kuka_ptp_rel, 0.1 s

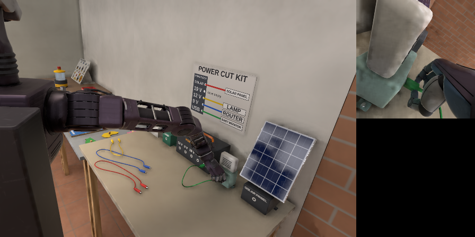R joints 62 68 -117 46 -97 68 -33, 258 -660 31, 2 -18 -98, -90 -44 6, 4, tips 12 27 90, 15 49 92, 5 38 53, -9 36 47, -18 35 43. Torso joints 783. Base. Camera -455 -297 639, 91 -19 -37, -18 -98 8

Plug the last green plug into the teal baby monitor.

PTP_REL {A1 -0.49, A2 -0.70, A3 0.23, A4 -1.65, A5 0.66, A6 -0.12, A7 -1.02}
GRIP(0.0)
